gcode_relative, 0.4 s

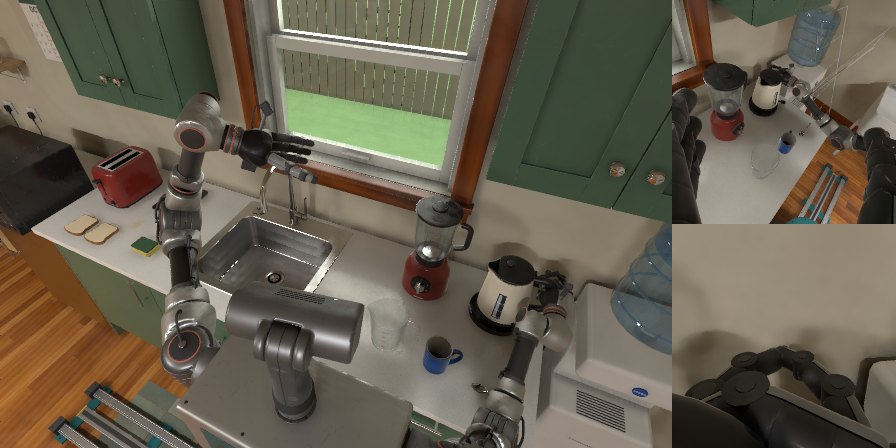R 866 -464 191, 100 1 3, 1 -100 0, 0, tips 0 -9 141, 23 -40 39, 0 -2 147, -23 -39 41. L 445 183 680, 46 -79 -41, -82 -56 16, 126, tips 0 76 145, 23 -74 147, 0 -74 147, -23 -74 147. Base. Camera -166 -189 1128, 67 33 -66, 44 -90 -1

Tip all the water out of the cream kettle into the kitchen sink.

T1 G91 G1 X-33.2 Y-6.1 Z67.4 A1.2 B0.2 C0.2 S0.0
T1 M100 (thumb) 0.0 2.3 0.0
